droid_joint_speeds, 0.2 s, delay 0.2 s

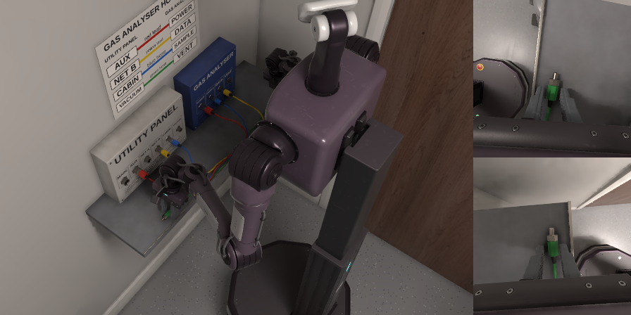R joints -7 13 14 92 -7 -84 83, 405 -426 29, 1 -24 -97, -100 -2 0, 24. L joints -8 16 -23 99 36 -89 83, 391 239 28, 3 21 -98, 100 7 4, 24. Torso joints 910. Base. Camera -293 791 1531, 35 -47 -81, -79 -61 1

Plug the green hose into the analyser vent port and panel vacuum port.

[0.01, 0.01, -0.01, -0.10, 0.01, 0.08, 0.00, 0.78, 0.00, -0.07, 0.07, -0.08, -0.06, 0.06, -0.07, 0.78, 0.000, 0.000, 0.000, 0.00]
